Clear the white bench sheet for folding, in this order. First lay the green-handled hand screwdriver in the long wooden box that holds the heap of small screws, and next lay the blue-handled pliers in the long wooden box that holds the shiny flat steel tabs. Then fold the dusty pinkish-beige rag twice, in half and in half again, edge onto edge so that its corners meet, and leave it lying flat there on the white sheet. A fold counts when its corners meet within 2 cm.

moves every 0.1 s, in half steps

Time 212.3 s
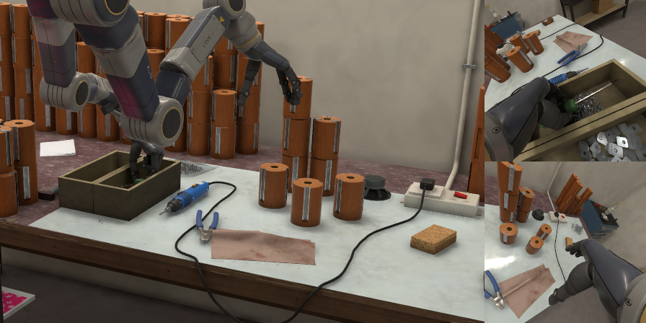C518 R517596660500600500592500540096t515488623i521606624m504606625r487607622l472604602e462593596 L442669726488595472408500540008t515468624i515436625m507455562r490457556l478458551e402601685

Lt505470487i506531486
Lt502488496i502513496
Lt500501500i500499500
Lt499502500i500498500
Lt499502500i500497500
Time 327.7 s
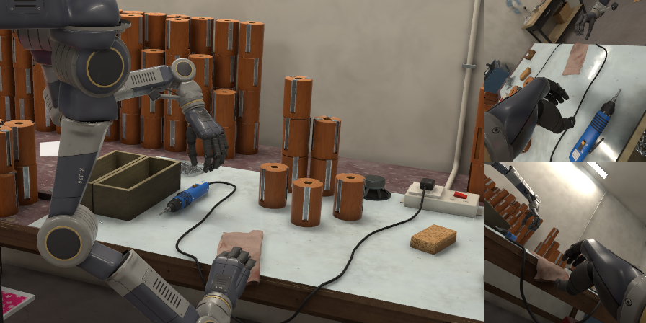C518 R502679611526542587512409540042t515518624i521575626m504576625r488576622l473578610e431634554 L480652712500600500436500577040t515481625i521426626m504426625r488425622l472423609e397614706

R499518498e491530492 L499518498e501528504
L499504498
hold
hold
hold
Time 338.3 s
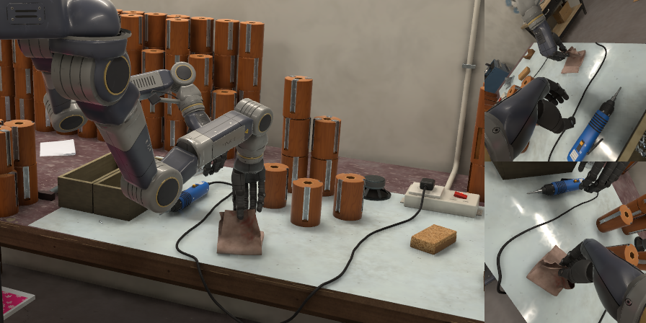C518 R506662658501593464495536593000t515540626i522554626m504550627r488547622l472548609e462624597 L480653712500600500436500577040t515481625i521426626m504426625r488425622l472423609e397617707

R500522523489498499500
R497512512494498499500
hold
R499500498
hold
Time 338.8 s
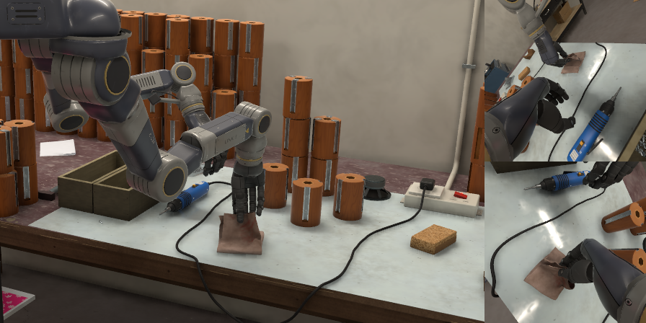C518 R506666662502591458494542590000t515541626i522554626m504550627r488547622l472548609e464621600 L480653712500600500436500577040t515481625i521426626m504426625r488425622l473423609e397617707

hold
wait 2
R501508504497502500500
R501518512494502499500
R502520516494502499500
R501520514494502499500
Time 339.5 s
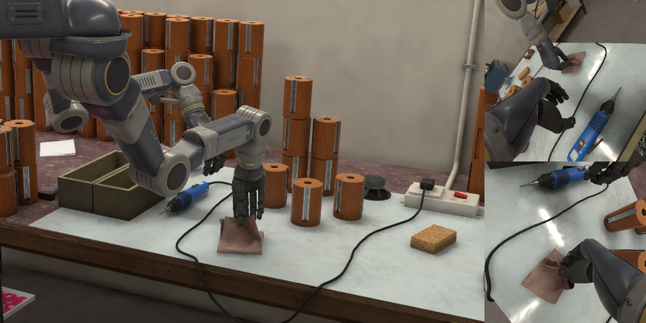C518 R506669664502589455495545589000t515541626i522554626m504550627r488547622l472548609e465619603 L480653712500600500436500577040t515481625i521426626m504426625r488425622l472423609e397617707

R501518512
R500518507
R499516506
R499514506
R500508503
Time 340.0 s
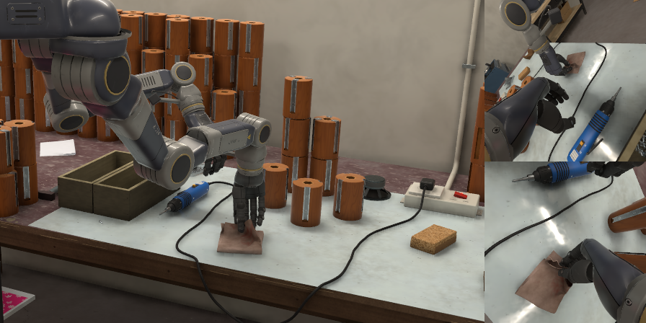C518 R507674667502588453496547588000t515541626i522554626m504550627r488547622l472548609e466616605 L480653712500600500436500577040t515481625i521426626m504426625r488425622l472423609e397617707

hold
hold
hold
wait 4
R500496500t500509497i499495498m501497498r500502500l500502500
R500494503t500500499i499502499m500505499r499508501l499509501
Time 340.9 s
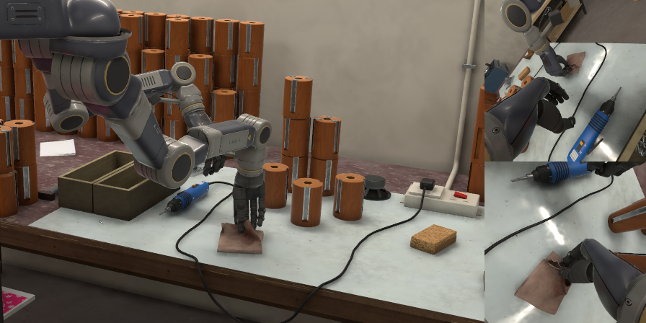C518 R507675668502588453496547588000t515540625i522554626m504550627r488547622l472549609e467616605 L480653712500600500436500577040t515481625i521426626m504426625r488425622l472423609e397617707

R501494504t500490499i500513500m500516500r500516501l499516501
R499494506t500486499i500515500m500513499r500518500l500518500
R499494506t500486499i500512499m500513499r501514500l501511499
R499494506t500492500i500504499m500505499r500507499l501506499
R499494506t500497500l501503500
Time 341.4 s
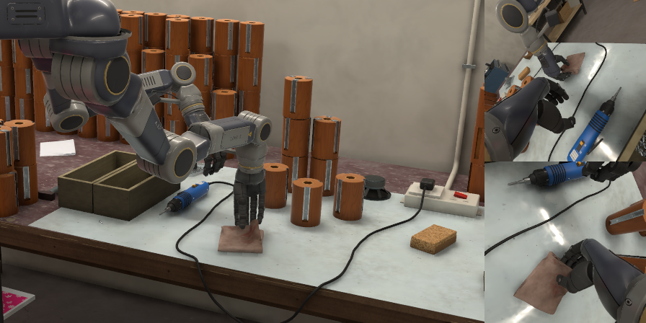C518 R507674670502588453496547588026t515526624i521568625m504567625r488568622l472568609e467614607 L480653712500600500436500577040t515481625i521426626m504426625r488425622l472423609e397617707

R499496506
R501496504
R501494504
R500496503
R498498501
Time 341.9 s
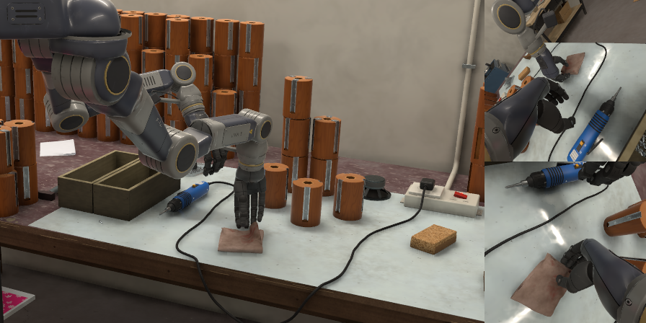C518 R507673672502588453496547588026t515526624i521567625m504567625r487568621l473570610e468612609 L480653712500600500436500577040t515481625i521426626m504426625r488425622l472423609e397617707

R500496500
hold
hold
hold
R498482497
R499464496503500500500
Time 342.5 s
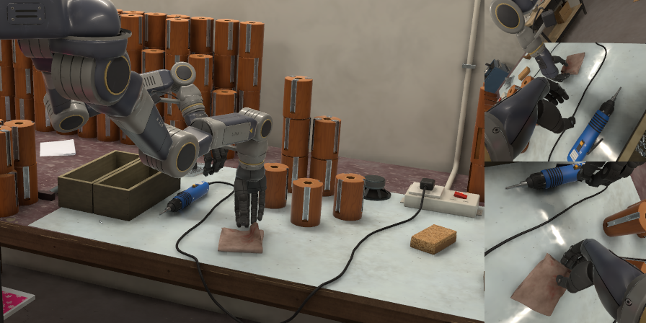C518 R507671672502588453496547588026t515526624i521567625m504567625r487568621l473570610e468612609 L480653712500600500436500577040t515481625i521426626m504426625r488425622l472423609e397617707

R504460482513502500500
R510466464526504500500
R515478453534504502500
R518486451538504501500
R518492451538504501500
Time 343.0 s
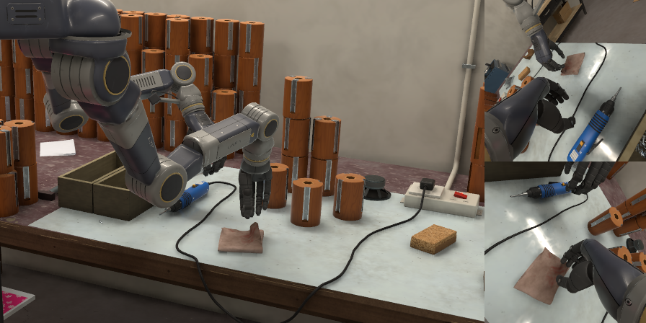C518 R510664665501597477499523597026t515526624i521567625m504567625r487568621l473570610e463624596 L480653712500600500436500577040t515481625i521426626m504426625r488425622l472423609e397617707

R515494453536504500500
R514494462528504501500
R511496471521502501500
R503498485
hold
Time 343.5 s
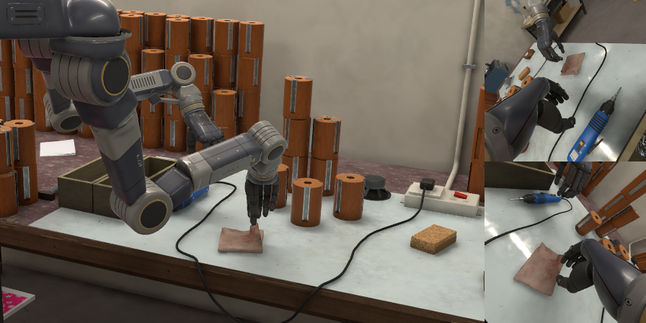C518 R513663657500600500501500600026t515526624i521567625m504567625r487568621l473570610e458631586 L480653712500600500436500577040t515481625i521426626m504426625r488425622l472423609e397617707

hold
hold
R496512511
R492526526
R489532531e495496516
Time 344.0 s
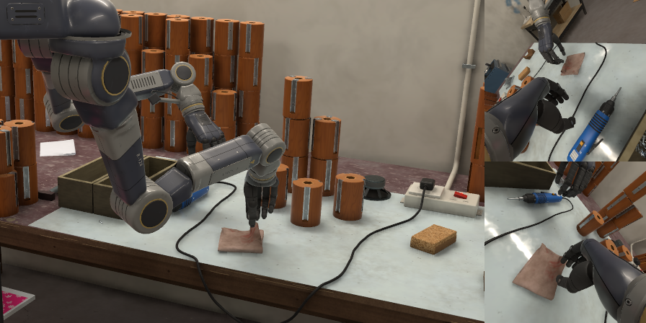C518 R513665659500600500501500600026t515526624i521567625m504567625r487568621l473570610e458631587 L480653712500600500436500577040t515481625i521426626m504426625r488425622l473423609e397617707

R489530531
R495524519
R502518506
R507514500
R509512498
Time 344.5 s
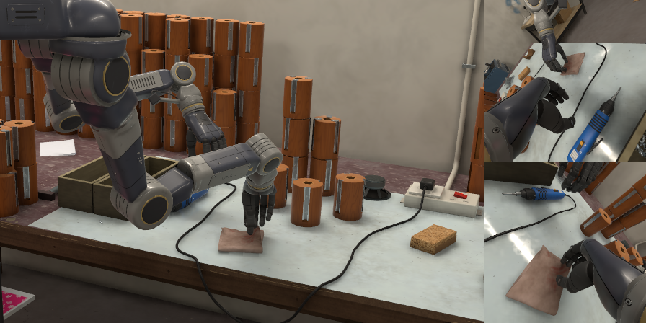C518 R512672665500600499501501600026t515526624i521567625m504567625r487568621l473570610e458630589 L480653712500600500436500577040t515481625i521426626m504426625r488425622l472423609e397617707

R509512498
R506514498
R505514496
R503512498
R500508497
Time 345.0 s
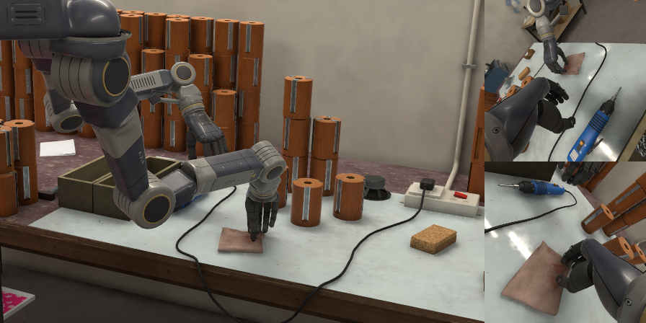C518 R514676665500600500501500600026t515526624i521567625m504567625r487568621l473570610e459630589 L480653712500600500436500577040t515481625i521426626m504426625r488425622l472423609e397617707

hold
hold
hold
hold
R499484498i499500500
R500468497
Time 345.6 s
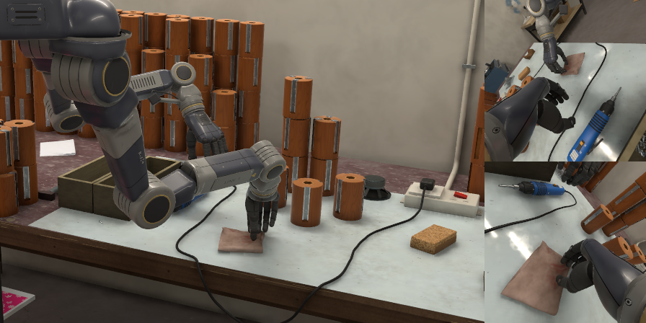C518 R514675665500600500501500600026t515526624i521567625m504567625r487568621l473570610e459630589 L480653712500600500436500577040t515481625i521426626m504426625r488425622l472423609e397617707

R499458496
R500456490
R500456477i501500500
R500460464
R500470464
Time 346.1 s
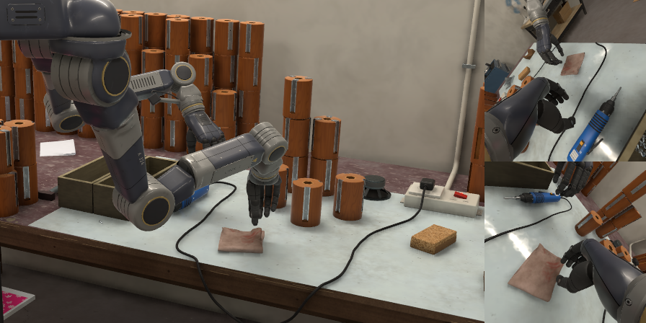C518 R514664659500600500501500600026t515526624i521567625m504567625r487568621l473570610e459630588 L480653712500600500436500577040t515481625i521426626m504426625r488425622l472423609e397617707

R502478473
R502488486
hold
hold
R498478494500502500500t500495500i500505500m500505500r500505500l500505500 L499490498t500503500i500497500m500497500r500497500l500496500
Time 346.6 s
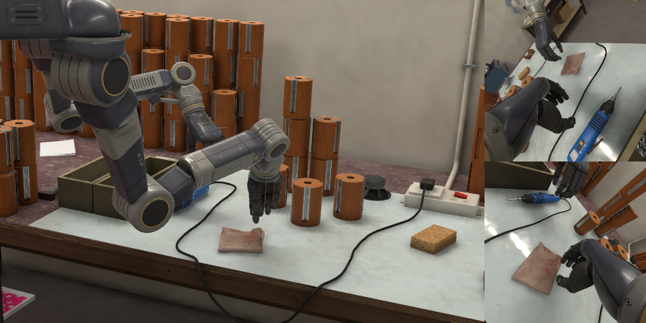C518 R515661657500600500501500600026t515526624i521567625m504567625r487568621l473570610e459631587 L480653712500600500436500577040t515481625i521426626m504426625r488425622l472423609e397617707

R497454490t500487500i500513500m500513500r500512500l500512500 L499480496t500510500i500490500m500490500r500490500l500490500
R495436474500504500500t500484500i500516500m500516500r500513500l500514500 L499472496
R492430453500510500500r500512500 L500468497
R486440433500514500500l500506499 L499466498l500498500
R484456417501516502500l500503499 L499466498
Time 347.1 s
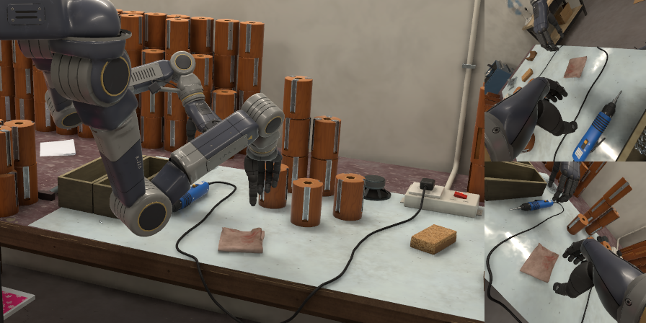C518 R512645645501600500510500600059t515510624i521584625m504584625r487584622l472585609e458632585 L480646712500600500436500577059t515490625i521416626m504416625r488415622l472413609e398616709

R483464409501518502500 L500466497
R482466408498518501500 L499466496
R483470409498518501500l500501500e479510473 L499468498
R484472417498516501500 L499470498
R487478434498512501500 L499476498
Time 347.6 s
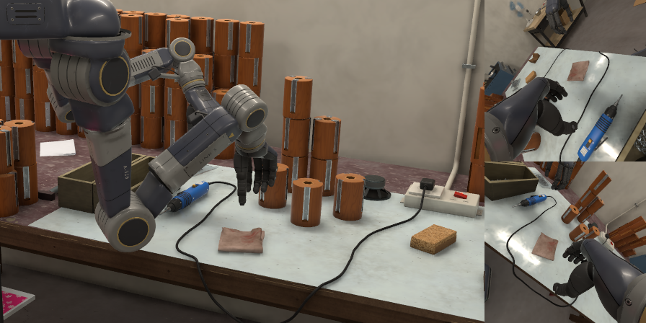C518 R508637622500600500526499597060t515509624i521584625m504584625r487584621l472587609e452636576 L480637712500600500436500577059t515491625i521416626m504416625r488415622l472413609e399613711

R492486453498510501500 L499484498
R496494475 L500492497
L500496497
L499498498
hold
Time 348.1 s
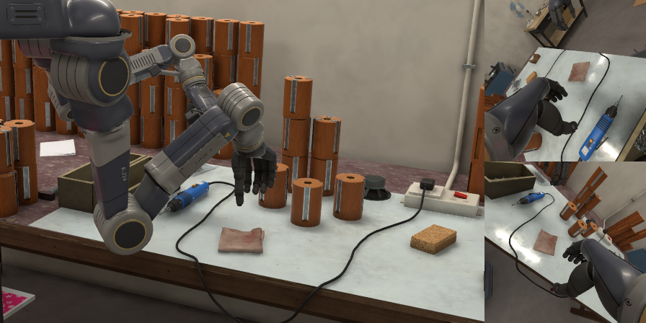C518 R507636618500600500529500596060t515509624i521584625m504584625r487584621l472587609e451636574 L481636712500600500436500577059t515491625i521416626m504416625r488415622l472413609e399612712

hold
hold
hold
hold
hold
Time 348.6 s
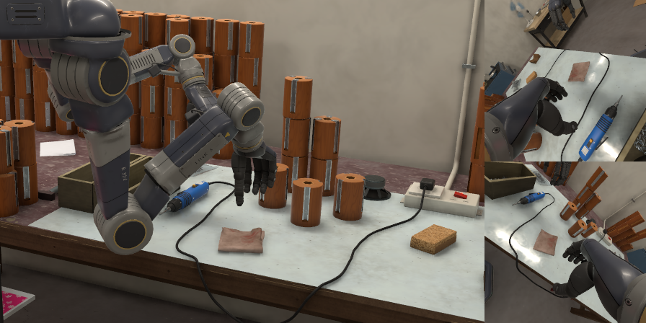C518 R507636618500600500529500596060t515509624i521584625m504584625r487584621l472587609e451636574 L480636712500600500436500577059t515491625i521416626m504416625r488415622l472413609e399612712

hold
hold
hold
hold
hold
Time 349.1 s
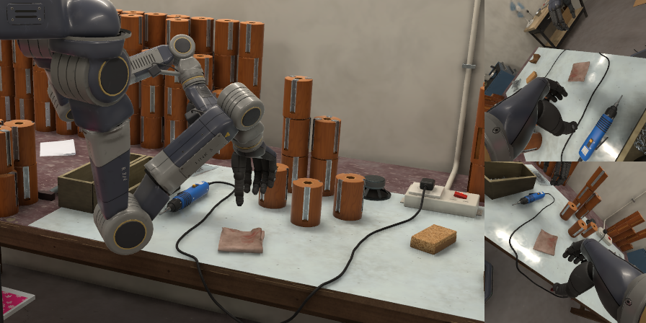C518 R507636618500600500529500596060t515509624i521584625m504584625r487584621l472587609e451636574 L480636712500600500436500577059t515491625i521416626m504416625r488415622l472413609e399612712

done
